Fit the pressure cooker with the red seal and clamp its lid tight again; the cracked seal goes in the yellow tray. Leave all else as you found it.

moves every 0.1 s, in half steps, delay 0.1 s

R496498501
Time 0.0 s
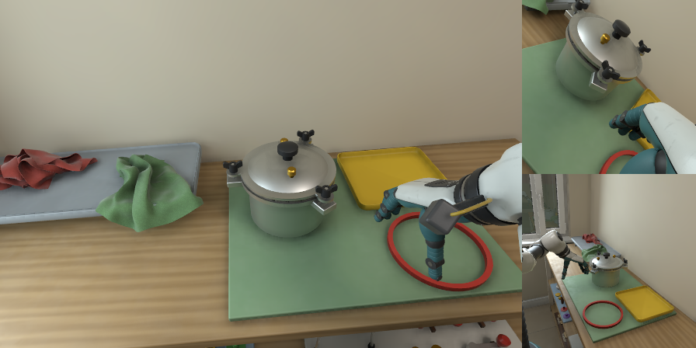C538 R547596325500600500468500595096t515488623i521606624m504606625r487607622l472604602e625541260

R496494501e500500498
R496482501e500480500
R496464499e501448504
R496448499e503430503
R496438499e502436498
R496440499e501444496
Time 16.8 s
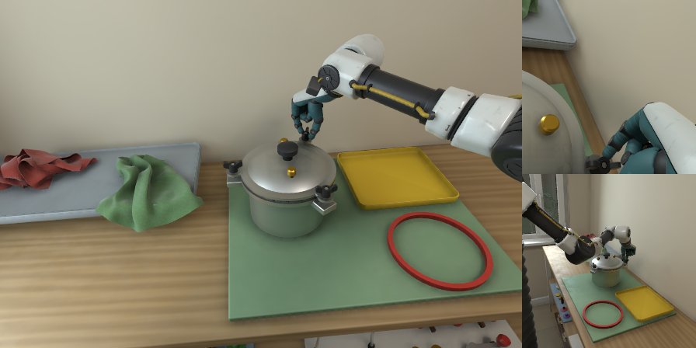C538 R520598411500600501440499580009t515530624i515564625m506544574r490540566l478539560e578554323

R506492483t500485500
R507494479i500508500
R502494474
R494496470
R491496465
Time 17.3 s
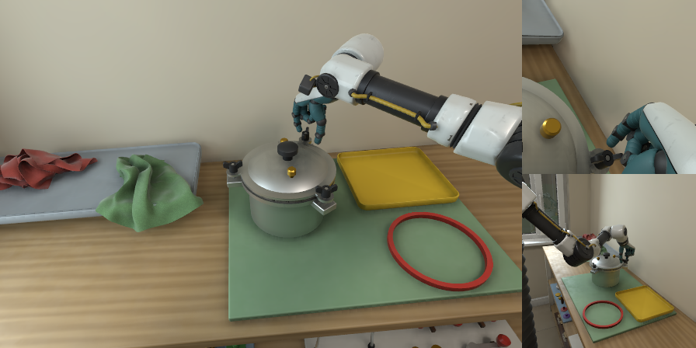C538 R521597407500600500446500584033t515513624i515580625m506544574r490540566l478539560e581555321

R497498460
R507496461
R522494466
R532492476
R539494492
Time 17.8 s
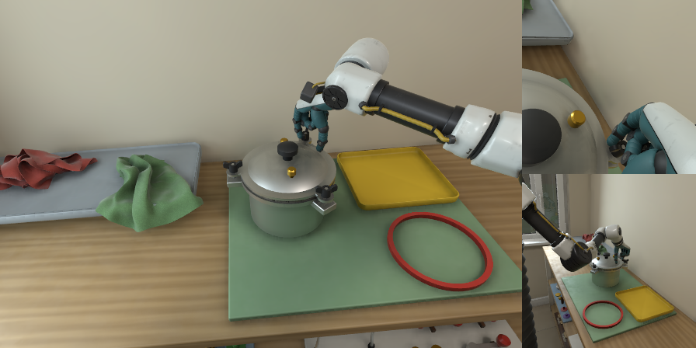C538 R523597399501600500446500584035t515513624i515582625m506544574r490540566l478539560e590556319

R538496506
R530496521
R520496531i499498500
R506496538
R492498537
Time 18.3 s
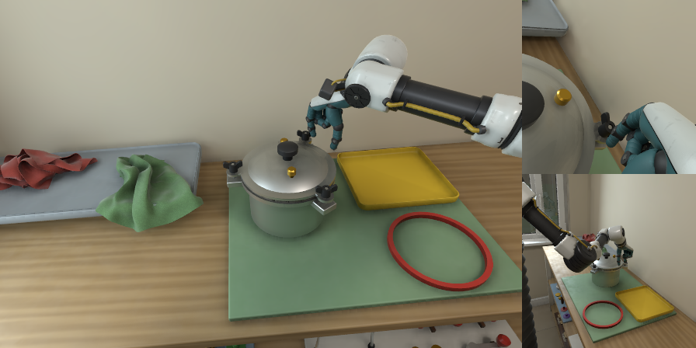C538 R529597403500600500446500584033t515513624i515578625m506544574r490540566l478539560e594552322

R475500529i499502501
R465500519
R458496503i500503500
R461494489502500500500i500503500
R469494475
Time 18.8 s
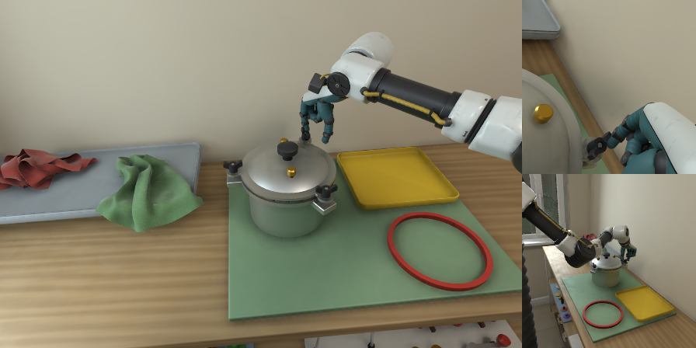C538 R523597408500600500446501584033t515513624i514579626m506544574r490540566l478539560e582554322

R479496465i501502500
R493496459
R505494458i501499500
R521496464i501498500
R532498475i501497500
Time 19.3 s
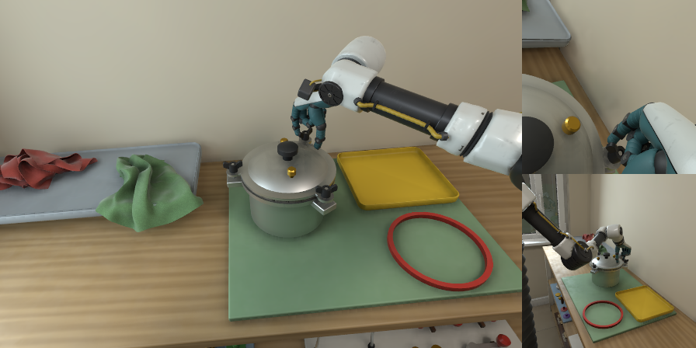C538 R520596401500600501446499584036t515513624i515584626m506544574r490540566l478539560e587557319

R539498490i501496500
R540496505i500495500
R532496520
R524496528
R512496521
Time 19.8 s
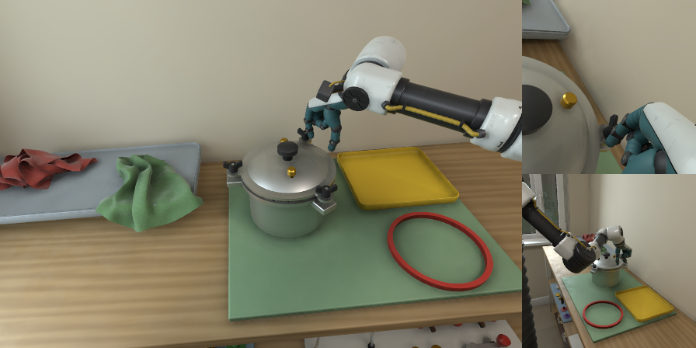C538 R529597402500600500446500584033t515513624i516578626m506544574r490540566l478539560e595552321

hold
Ri499501499
Ri499502499
hold
Ri499503500
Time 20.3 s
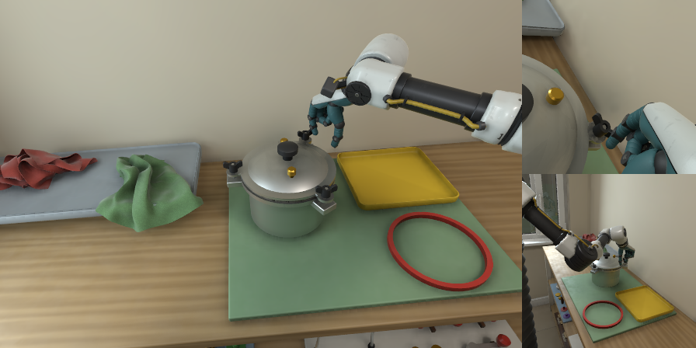C538 R529596403500600500446500584032t515513624i515578625m506544574r490540566l478539560e595552321

Ri499503500
R498498500i499504500
hold
Ri500503501
hold
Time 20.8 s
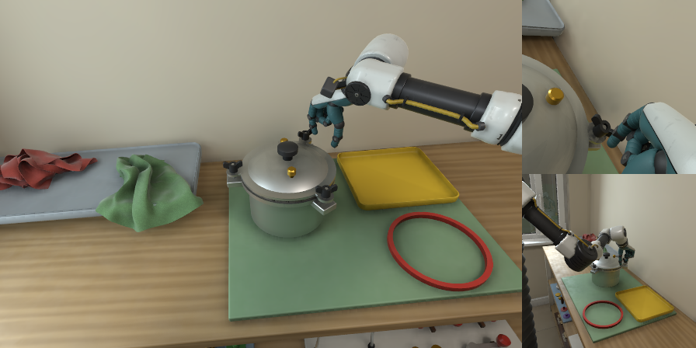C538 R529597403500600500446500584034t515513624i514580625m506544574r490540566l478539560e595552321

hold
hold
R492498510
R485500523i501502500
R475500529i501502500
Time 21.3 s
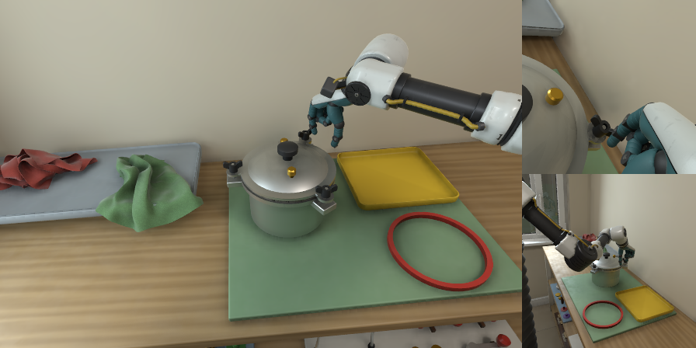C538 R528597405500600500446500584034t515513624i515580626m506544574r490540566l478539560e592553322

R468500524
R461498510
R460496495i500501500
R466494478
R477492466
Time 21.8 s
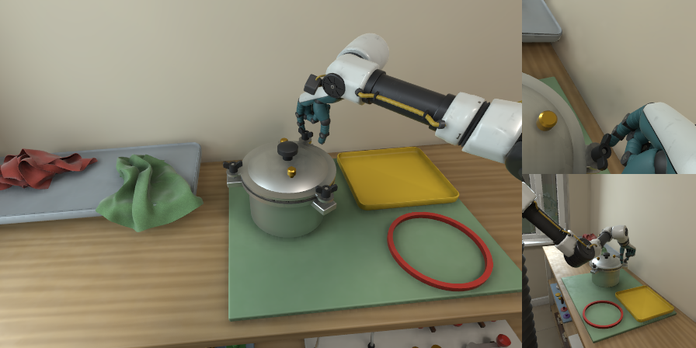C538 R520597407500600500446500584035t515513624i515582626m506544574r490540566l478539560e581555322

R493494459
R505496458i501499500
R521496464i501498500
R531496472i501497500
R538496488
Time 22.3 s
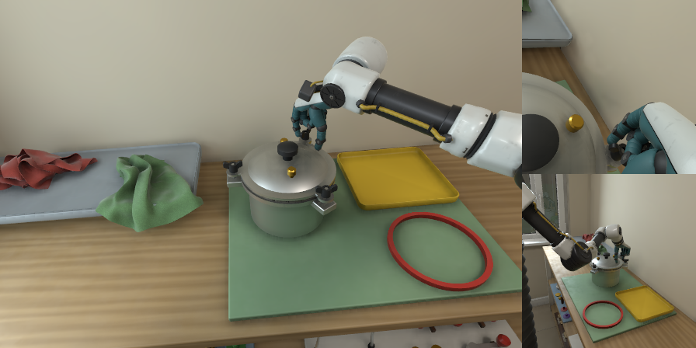C538 R521597400500600501446500584035t515513624i515583626m506544574r490540566l478539560e589556319

R538496503i500496499
R533496518i499496499
R524496528
R511498535i499498500
R496498536i499500500
